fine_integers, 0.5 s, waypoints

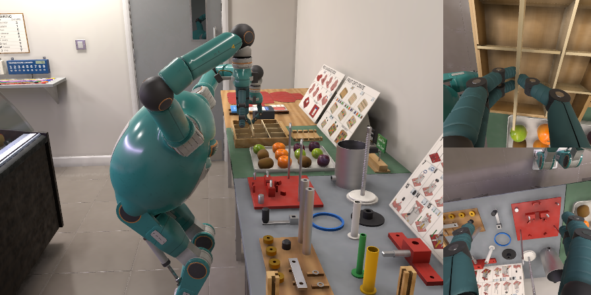R 288 -350 308, 0 0 -100, 0 100 0, 126, tips 0 -75 146, 12 74 147, -12 74 147. L 320 353 95, -9 5 -100, 99 10 -8, 0, tips 0 8 144, 12 -7 147, -12 -7 146. Base. Camera 306 -1555 629, -7 94 -33, 100 6 -2
28777,-35043,30755,-4,31408,4,12610,0,-7489,14559,1152,7362,14674,-1151,7362,14674,31968,35308,9526,-20415,-22609,332,0,0,794,14417,1152,-726,14651,-1151,-748,14597,0,0,0

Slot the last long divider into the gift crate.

28773,-35042,30743,-6,31410,3,12610,0,-7487,14559,1151,7360,14675,-1152,7360,14675,31812,34964,8506,-20161,-22454,482,0,0,-2134,12441,1151,1795,13186,-1151,1667,13232,-4,9,-1
